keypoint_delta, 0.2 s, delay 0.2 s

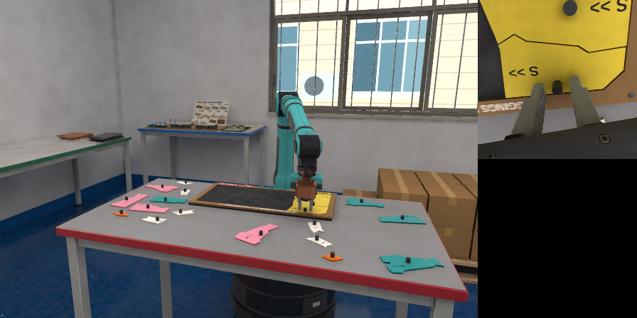R 242 445 1230, 0 100 0, 98 0 -20, 29. Base. Camera 477, 0 21 98, 100 0 0

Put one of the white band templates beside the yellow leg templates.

R505477449501500500501499499 B500500500
